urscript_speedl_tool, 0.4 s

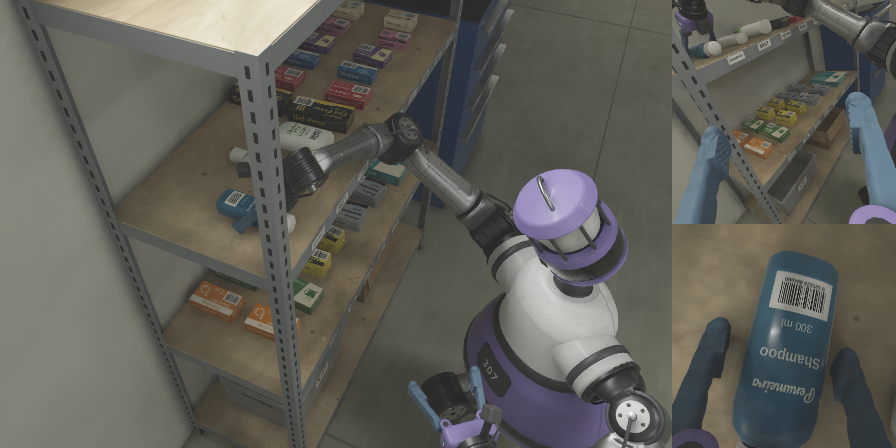R -179 882 879, -55 79 27, 44 0 90, 88. L 191 924 497, -25 7 97, 97 1 25, 100. Camera 1404, 0 72 69, 100 0 0

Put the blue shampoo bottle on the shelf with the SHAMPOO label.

speedl(in_tool([0.000, 0.000, 0.001, 0.00, 0.00, 0.00]), a=5) # right
rq_move(125) # right
speedl(in_tool([0.000, 0.000, 0.000, 0.00, 0.00, 0.00]), a=5) # left
rq_move(0) # left
